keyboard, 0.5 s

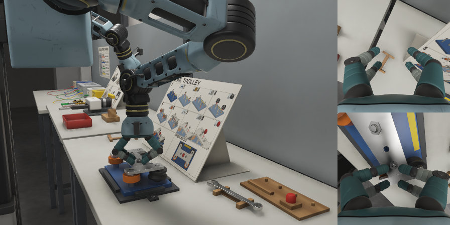R -81 291 754, 1 100 -9, 100 0 5, 15, tips 19 -16 109, 19 16 109, -19 15 109, -19 -16 109. L -126 128 1228, 30 88 36, 77 0 -64, 56, tips 19 36 131, 19 -36 131, -19 -36 131, -19 36 131. Base. Camera 353, 0 19 98, 100 0 0

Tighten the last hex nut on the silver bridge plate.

R> x11 thumb 0 6 -1 index 0 -5 1 middle 0 -5 2 ring 0 5 2
